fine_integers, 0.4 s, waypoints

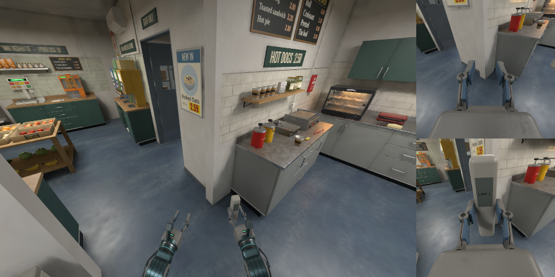R 501 -130 243, 99 17 0, 17 -99 0, 39. L 493 121 212, 97 -24 -10, -25 -97 -6, 44. Base. Head 0 28. Camera 82 -2 862, 88 0 -48, 0 -100 0
50114,-12972,24273,-21336,-1797,-21318,3933,49327,12138,21231,22174,-3358,20197,4354,0,0,0,-6,4971

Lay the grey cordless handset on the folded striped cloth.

50296,-12916,24221,-21346,-1806,-21311,2950,49499,12193,21136,22183,-3342,20173,4354,6498,258,617,-2,4974
